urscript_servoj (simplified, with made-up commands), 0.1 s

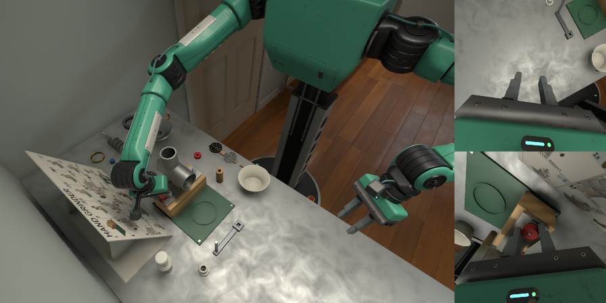R joints 67 14 -77 48 -100 97 168, 683 -141 102, -34 1 -94, 66 -71 -24, 31. L joints 73 85 -84 129 -107 56 9, 485 357 263, 40 -23 -89, -62 -78 -8, 33. Torso joints 819. Base. Camera 891 289 864, -50 -39 -77, -63 77 2
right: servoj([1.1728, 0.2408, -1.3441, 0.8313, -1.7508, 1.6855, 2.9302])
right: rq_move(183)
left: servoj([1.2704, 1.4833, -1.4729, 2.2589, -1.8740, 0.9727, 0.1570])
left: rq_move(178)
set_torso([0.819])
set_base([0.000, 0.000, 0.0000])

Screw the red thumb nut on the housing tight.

right: servoj([1.1740, 0.2412, -1.3458, 0.8357, -1.7511, 1.6891, 2.9263])
right: rq_move(146)
set_base([0.000, 0.000, 0.0001])
